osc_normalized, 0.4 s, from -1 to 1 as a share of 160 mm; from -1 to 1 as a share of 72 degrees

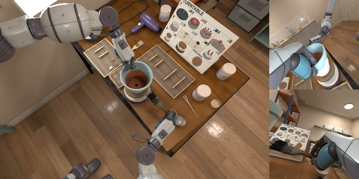R 741 -55 858, 68 24 -69, 73 -19 66, 7, tips 22 48 151, 33 75 154, 9 75 154. L 742 273 996, -1 -14 -99, 9 99 -14, 0, tips 22 -48 152, 34 -66 154, 9 -67 154. Base. Camera 513 -40 1695, 22 26 -94, 73 -68 -1

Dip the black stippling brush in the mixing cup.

[0.020, -0.044, 0.043, 0.052, 0.032, 0.000, 1.00, 0.000, 0.000, 0.000, 0.000, 0.000, 0.000, -0.001, 0.009, 0.006, 0.000, 0.000, 0.000, 0.000, 0.000, 0.000, 1.00, 0.000, 0.000, 0.000, 0.000, 0.000, 0.000, 0.000, 0.000, 0.000, 0.000, 0.000, 0.000]
